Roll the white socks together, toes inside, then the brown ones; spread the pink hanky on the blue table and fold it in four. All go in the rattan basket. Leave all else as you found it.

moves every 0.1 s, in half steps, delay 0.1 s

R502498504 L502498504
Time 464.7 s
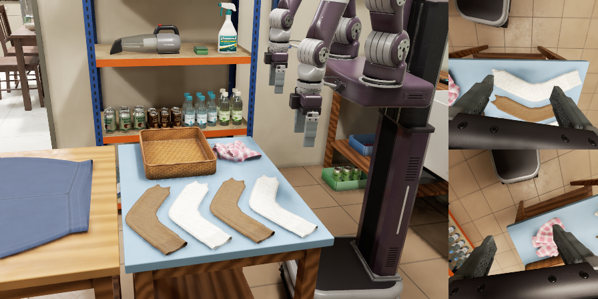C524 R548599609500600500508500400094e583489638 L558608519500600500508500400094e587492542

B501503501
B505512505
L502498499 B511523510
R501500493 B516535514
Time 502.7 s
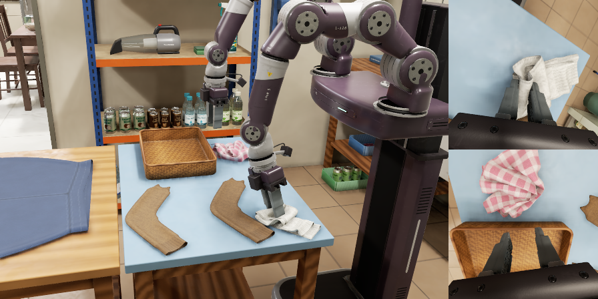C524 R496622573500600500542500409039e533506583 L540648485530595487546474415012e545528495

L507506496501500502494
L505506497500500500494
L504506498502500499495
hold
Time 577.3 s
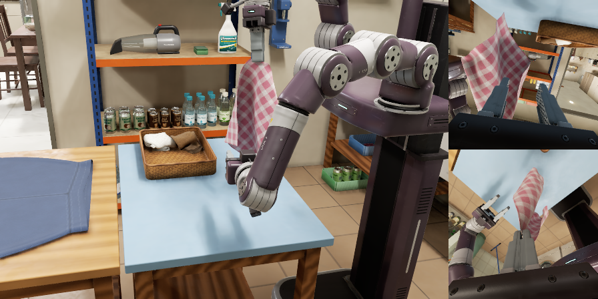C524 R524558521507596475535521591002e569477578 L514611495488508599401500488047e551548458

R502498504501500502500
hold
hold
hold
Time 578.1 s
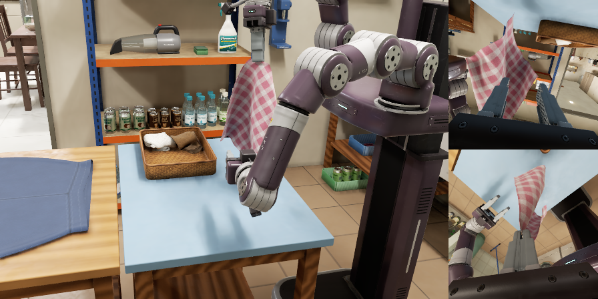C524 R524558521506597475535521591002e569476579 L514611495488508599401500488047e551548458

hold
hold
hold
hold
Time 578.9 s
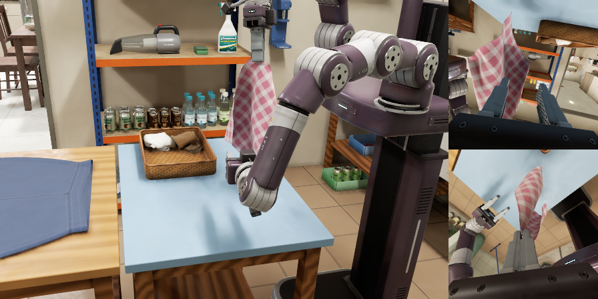C524 R524558521506597475535521591002e569476579 L514611495488508599401500488047e551548458

hold
hold
hold
hold
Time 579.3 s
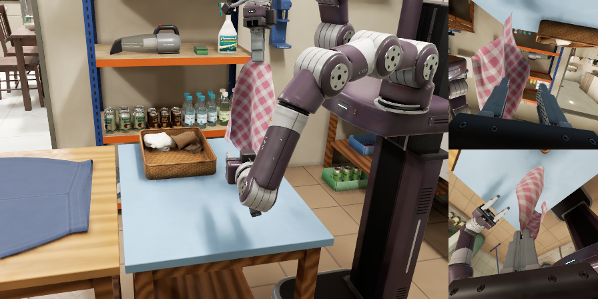C524 R524558521506597475535521591002e569476579 L514611495488508599401500488047e551548458

hold
hold
hold
hold
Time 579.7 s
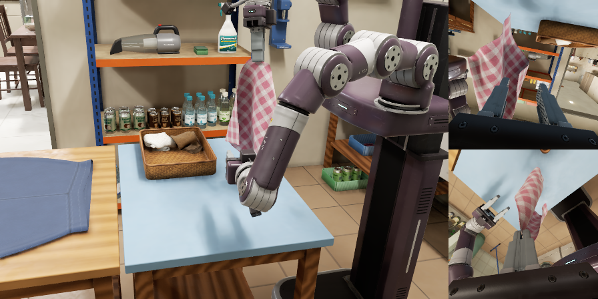C524 R524558521506597475535521591002e569476579 L514611495488508599401500488047e551548458

hold
hold
hold
hold
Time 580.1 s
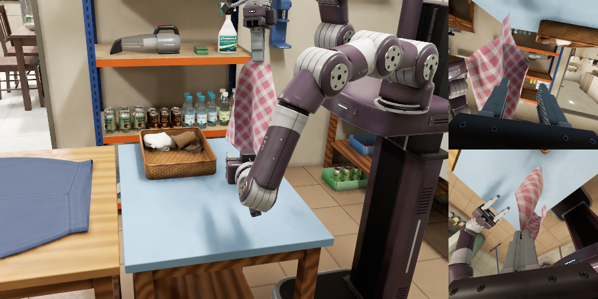C524 R524558521506597475535521591002e569476579 L514611495488508599401500488047e551548458

hold
hold
hold
hold
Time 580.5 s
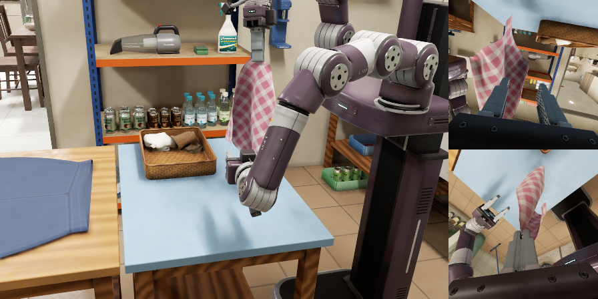C524 R524558521506597475535521591002e569476579 L514611495488508599401500488047e551548458

hold
hold
hold
hold
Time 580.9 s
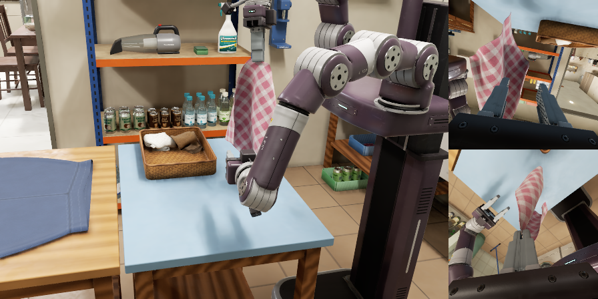C524 R524558521506597475535521591002e569476579 L514611495488508599401500488047e551548458

hold
hold
hold
hold
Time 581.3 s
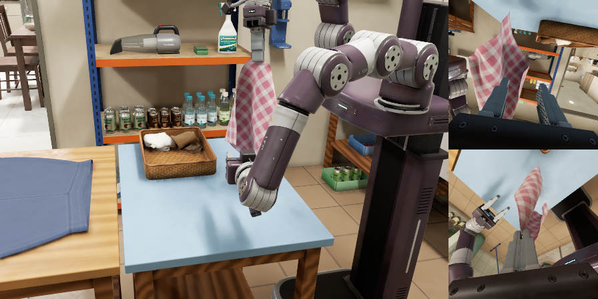C524 R524558521506597475535521591002e569476579 L514611495488508599401500488047e551548458

hold
hold
hold
hold
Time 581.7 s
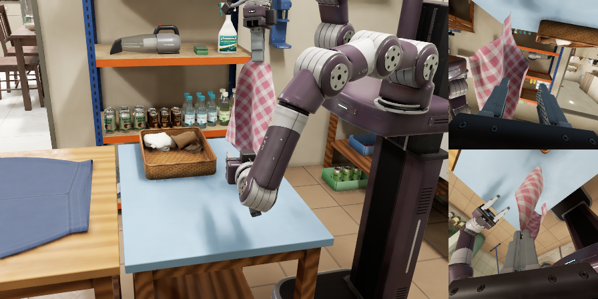C524 R524558521506597475535521591002e569476579 L514611495488508599401500488047e551548458

hold
hold
hold
hold
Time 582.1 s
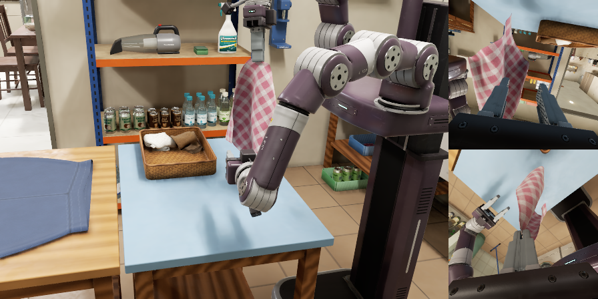C524 R524558521506597475535521591002e569476579 L514611495488508599401500488047e551548458

hold
hold
L499498507
L498496513
L493488533
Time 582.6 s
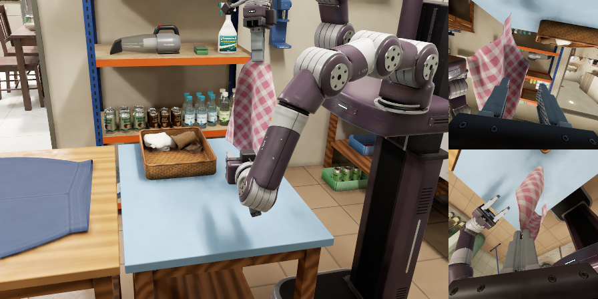C524 R524558521506597475535521591002e569476579 L514611495488508599401500488047e551548459

L487480555500498500500
L487480571
L486486574
L489494568
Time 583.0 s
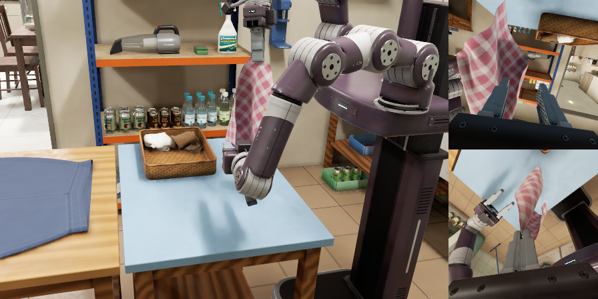C524 R524558521506597475535521591002e569476579 L511608505488508599401500488047e548544464

L492500559500498500489
L495502549
L499502535
L501500518
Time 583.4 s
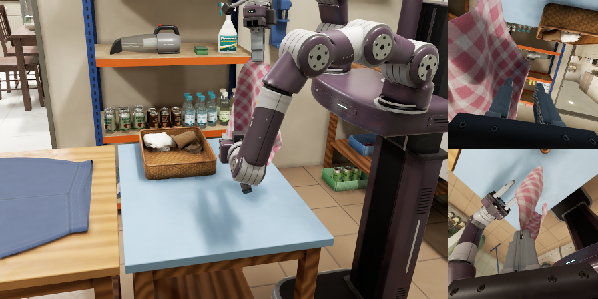C524 R524558521506597475535521591002e569476579 L509608517487508599401500487036e544541472

hold
L501498502
L501498502498500501482
hold
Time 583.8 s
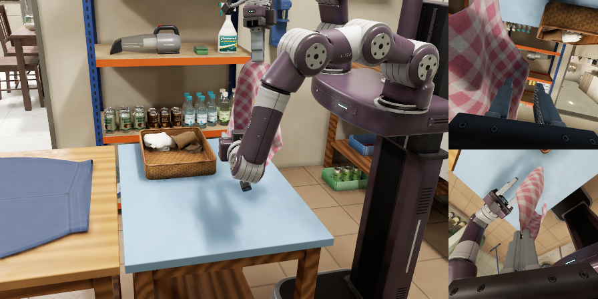C524 R524558521506597475535521591002e569476579 L509608520487508599401500487036e544541473

hold
hold
L503498501500500500488
hold
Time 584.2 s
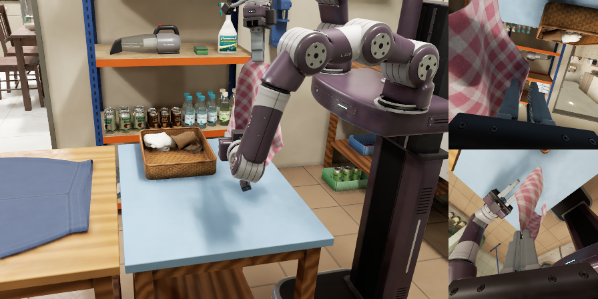C524 R524558521506597475535521591002e569476579 L509608520487509599401500487018e544541473

hold
hold
hold
L501498502500500500490
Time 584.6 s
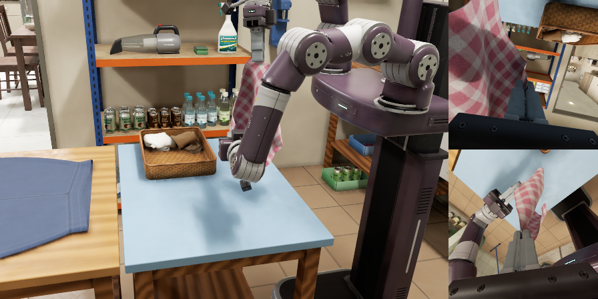C524 R524558521506597475535521591002e569476579 L509608520487509599401500487005e544541473

hold
hold
hold
hold
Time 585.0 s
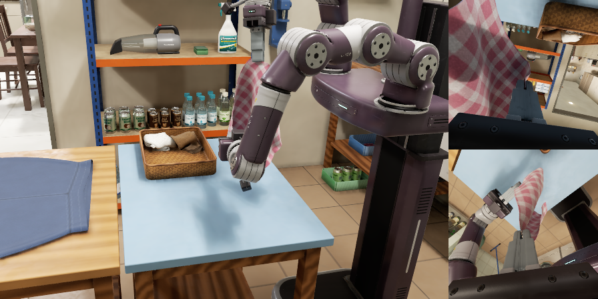C524 R524558521506597475535521591002e569476579 L509608520487509599401500487002e544541473

hold
hold
hold
hold
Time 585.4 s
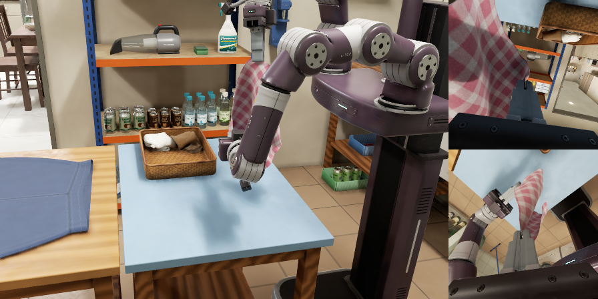C524 R524558521506597475535521591002e569476579 L509608520487509599401500487002e544541473

hold
hold
hold
L504498500
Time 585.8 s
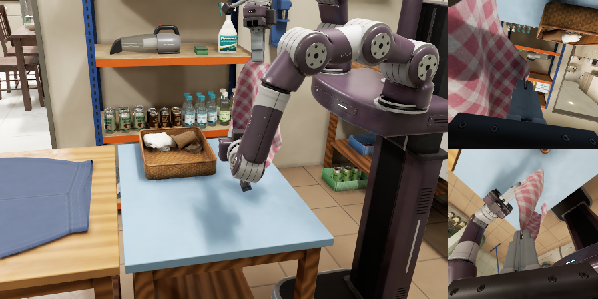C524 R524558521506597475535521591002e569476579 L509608520487509599401500487002e544541473

R505502504501504497500 L510494497496500500500
R512510509502516495500 L527482483483498498500
R522520515500526488500 L547468470469498494500
R530526522496534484500 L566458459461498492500
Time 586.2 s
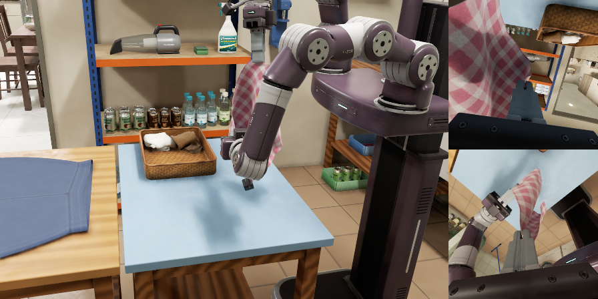C524 R525559522507597475540520590002e570476579 L511607518486514598401500486002e545536472

R532528526492540482500 L574452452456498490500
R532532526491542480500 L577450449453496489500
R531532524493542479500 L578448446453496489500
R531532524493542479500 L578450446453498489500
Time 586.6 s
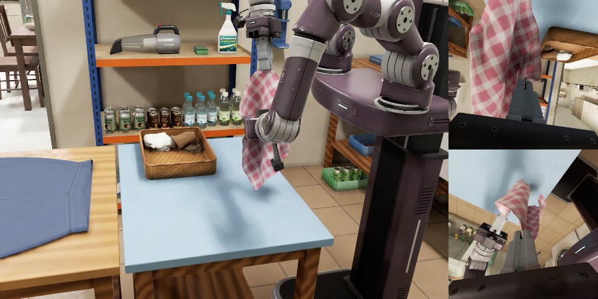C524 R531565526512594468565517574002e571475582 L525598508484543589402501481002e559510470

R531532524493542479500 L578448446452498488500
R531532524491542480500 L578448446452498488500
R531532524491542480500 L578448443453496489500
R529528523492538482500 L573450446454496491500
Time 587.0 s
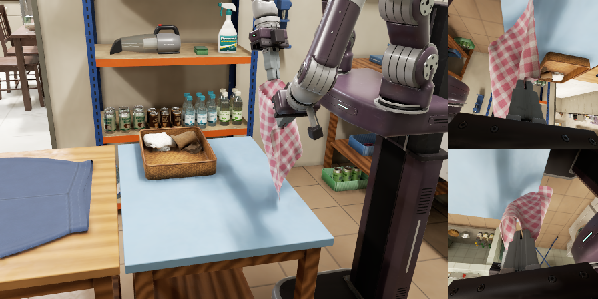C524 R537572530515590459586508550002e572475585 L541588497485570570402501478002e578488477

R524526519495534482500 L565454453460498490500
R517518514495524487500 L544468469473500492500
R508508507499512494500 L523484483485500494500
hold
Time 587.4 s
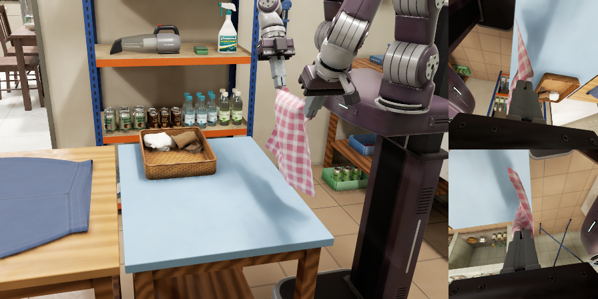C524 R542578534515586451596499528002e572475586 L554579488487587548403500475002e595477488

R500500504503500501500
L502496495
hold
hold
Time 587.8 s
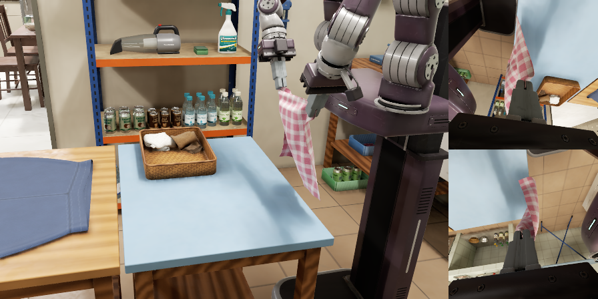C524 R542578534515585450597498526002e572475586 L554579487489588546403501475002e596477489

R499500507
hold
hold
hold
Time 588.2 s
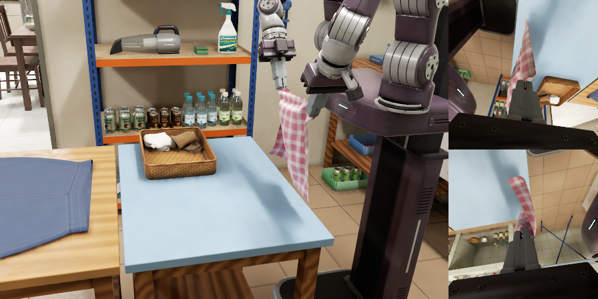C524 R542578534515585450597498526002e572476586 L555579487489588546403501475002e596477489

hold
hold
hold
hold
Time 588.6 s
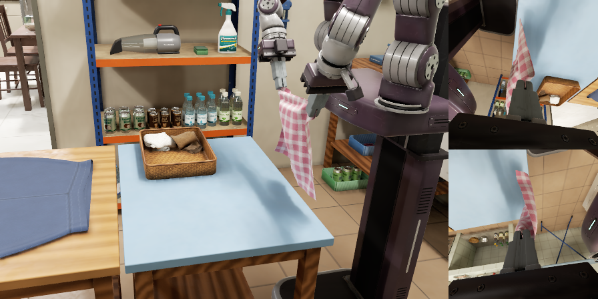C524 R542578534515585450597498526002e572476586 L554579487489588546403501475002e596477489

hold
hold
hold
hold
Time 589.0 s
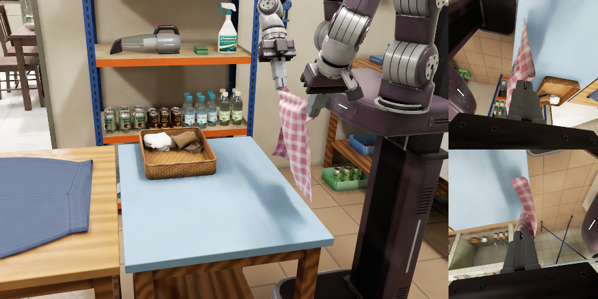C524 R542578534515585450597498526002e572476586 L554579487489588546403501475002e596477489

hold
hold
hold
hold
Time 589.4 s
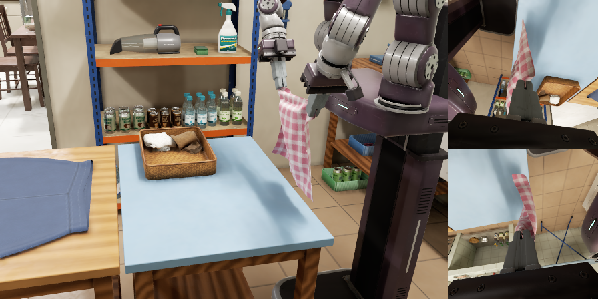C524 R542578534515585450597498526002e572476586 L554579487489588546403501475002e596477489

hold
hold
hold
hold
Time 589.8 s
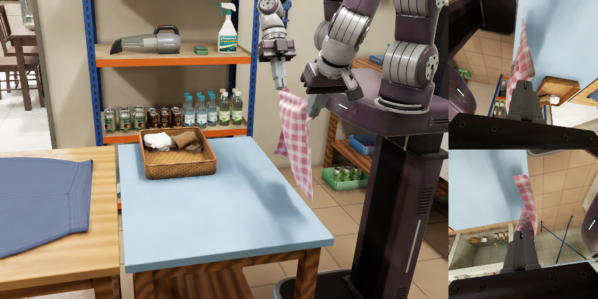C524 R542578534515585450597498526002e572476586 L554579487489588546403501475002e596477489

hold
hold
hold
hold
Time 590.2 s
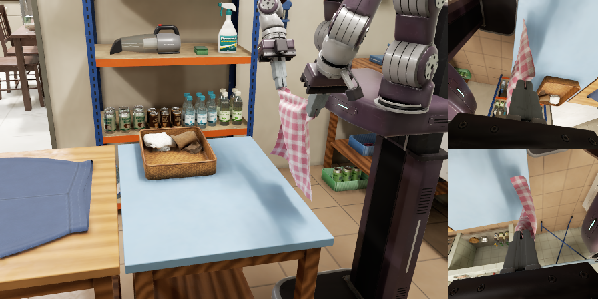C524 R542578534515585450597498526002e572476586 L554579487489588546403501475002e596477489

hold
hold
hold
hold
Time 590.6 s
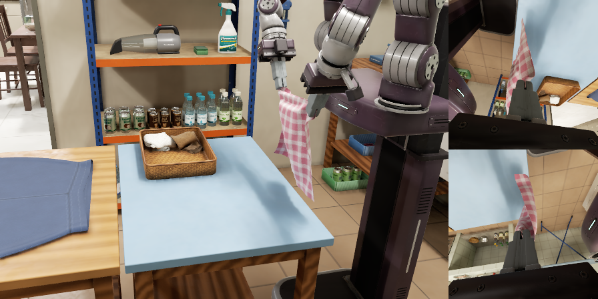C524 R542578534515585450597498526002e572476586 L554579487489588546403501475002e596477489

hold
hold
hold
hold
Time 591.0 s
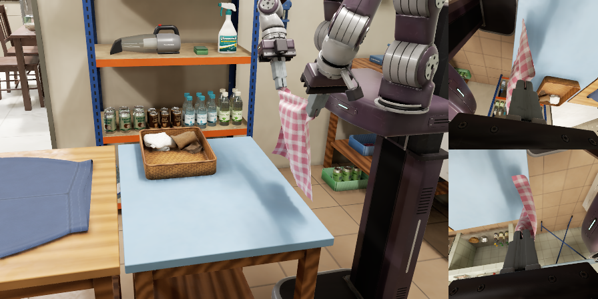C524 R542578534515585450597498526002e572476586 L554579487489588546403501475002e596477489

hold
hold
hold
hold
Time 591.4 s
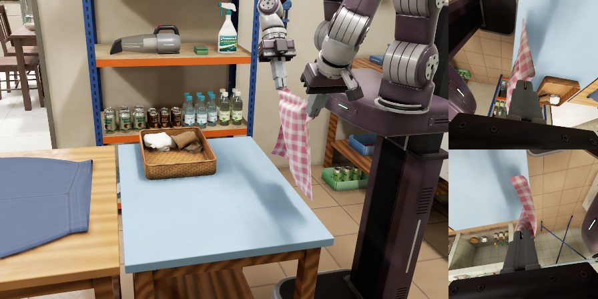C524 R542578534515585450597498526002e572476586 L554579487489588546403501475002e596477489

hold
hold
hold
hold
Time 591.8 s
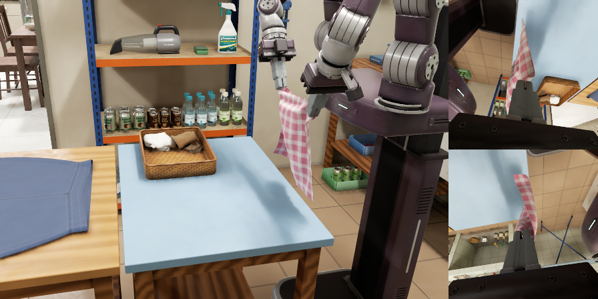C524 R542578534515585450597498526002e572476586 L554579487489588546403501475002e596477489

R502500508 L504496495
R508502507 L509498495
R525506504506498499500 L526502497498500496500
R544512505511498494500 L543508499498500492500
R557516505512500493500 L557512501498500488500
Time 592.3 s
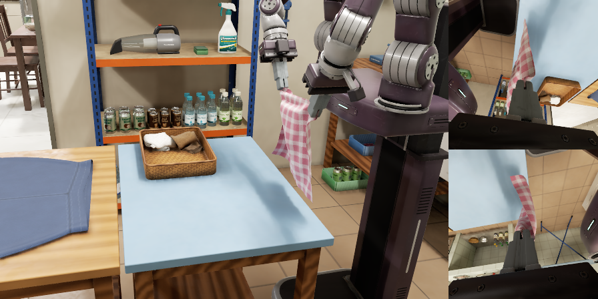C524 R544579534515586451597498526002e573475586 L557579487490588546403501476002e597476490

R565520503514500492500 L564514501499500487500
R567522502513498491500 L565516503499500487500
R561522503511498492500 L559518504498500488500
R543528504509498495500 L542526502497500490500
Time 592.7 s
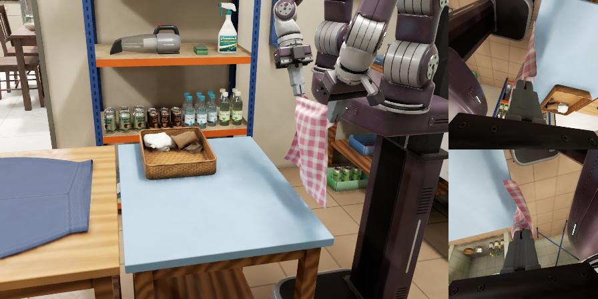C524 R557583533520589458596490525002e576475584 L569583488496589546404509475002e600476490

R523536504508498498500 L523534501496500493500
R508542502506498499500 L509542500495500496500
R497544499505498502500 L499544498495500498500
R485544497502494508500 L485542494494500501500
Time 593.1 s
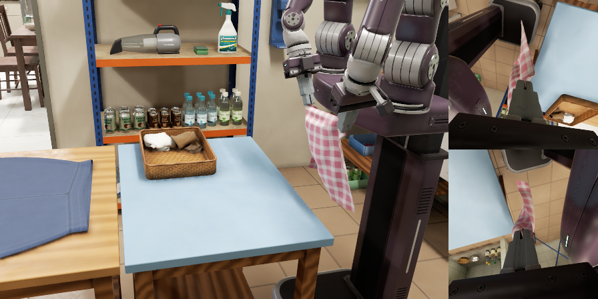C524 R563590534523590463596486525002e573477579 L575590488501590544404513475002e597478487

R474542494500488512500 L471540493493500504500
R458538491500484516500 L458538491491500509500
R449538489500480521500 L448536488492500511500
R437542485498474522500 L436542483492500511500
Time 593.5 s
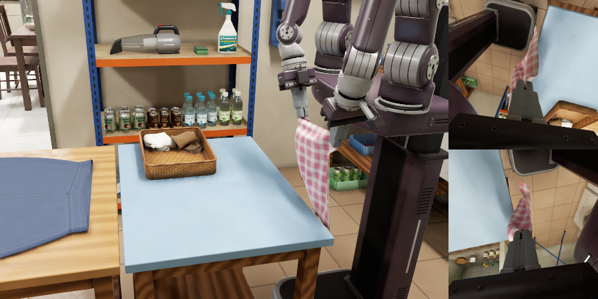C524 R558599532519592465595492531002e566482573 L570599487499592540404510475002e590482482

R426546481495470521500 L426548481
R418552479494466519500 L419552481496500505500
R413554479494462519500 L413554479496500505500
R413556479497460520500 L413556479
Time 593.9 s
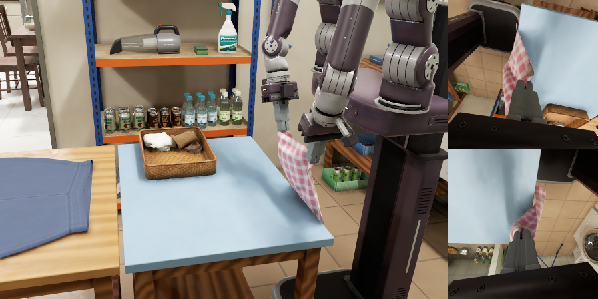C524 R543609528514593466587505550002e556491567 L555609483496593537403505475002e578491476

R412556477495460521500 L413558479496498505500
R412556477495462521500 L413556479
R412556477494462519500 L413556479497498506500
R412556477494460519500 L413556479
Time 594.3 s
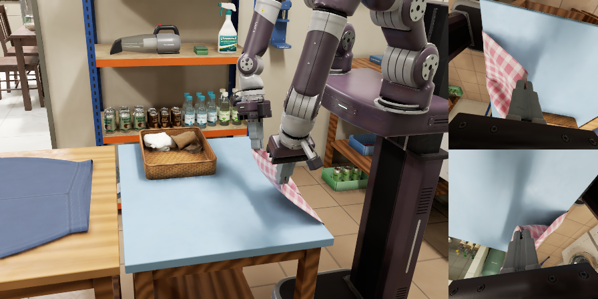C524 R526622524512594468568516571002e543504561 L537621478495594535403504475002e564503472

R411556476494460519500 L413558479497500504500
R412556477495460521500 L413558479497500504500
R414554476495460521500 L413556479496500505500
R418548479494462519500 L419548481
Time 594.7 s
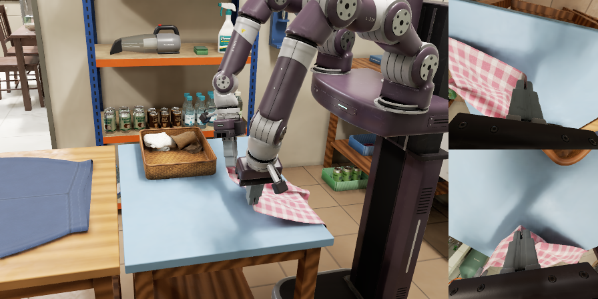C524 R508634519510594468544525586002e532520558 L519634474493594534403502475002e553519470

R423542481495462516500 L425542484497498504500
R430534481495464516500 L432536485
R439528484495466516510 L438530486499498503510
R452520488495474512508 L451520490499500503508
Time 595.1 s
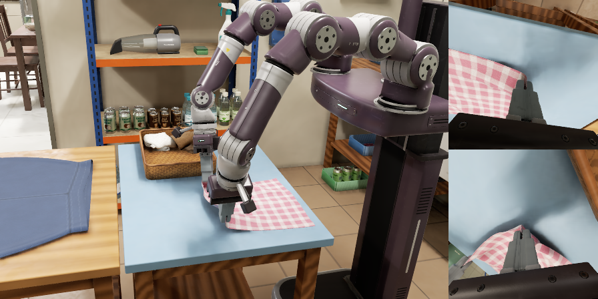C524 R492644514509594468516531594002e525535557 L503643470492594533403501475002e546534470

R466512491498484508515 L467510493499500503510
R477504496 L479502495
R482498501499500503517 L485498494499498503506
R477494504500506500500 L481494490
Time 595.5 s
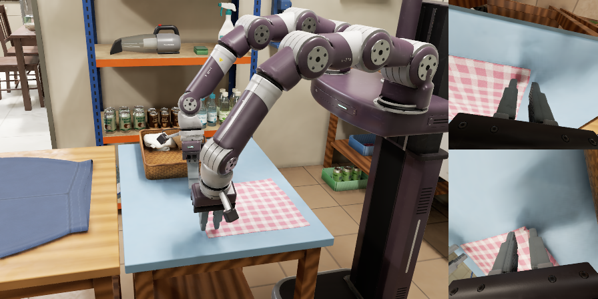C524 R484647512508594467502533594022e523544558 L495647468492594533403500475022e544542470

R467484507500514496508 L473486485500500500508
R473466513503530489500 L479466486
R488450520506544485504 L493450492498500501505
R514450526507554483500 L518448504
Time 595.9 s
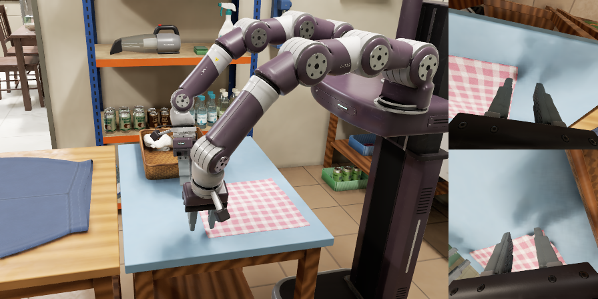C524 R478644513508594467514532594037e521545559 L491644465492594533403500475036e544545469

R535460531508558482500 L541460512497500499500
R552474533510562481500 L558474518495500498500
R564486533511562483503 L566484521494500497500
R571494534511560483500 L570492523494500497500
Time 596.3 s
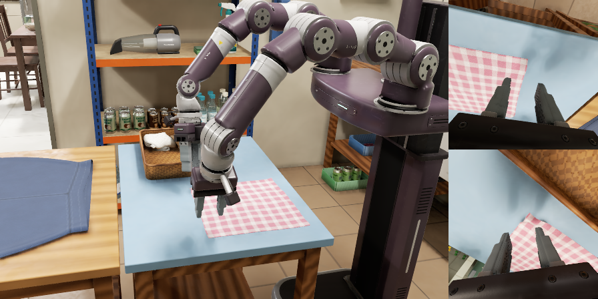C524 R484636519506595469555523581041e523531561 L497636466491595530403499474041e546531470

R573496533511558483500 L573496524494500497503
R577506533511554483500 L578504526494502497500
R580514529510550485500 L581514524495502498500
R581522526509544488500 L580522522495500498500
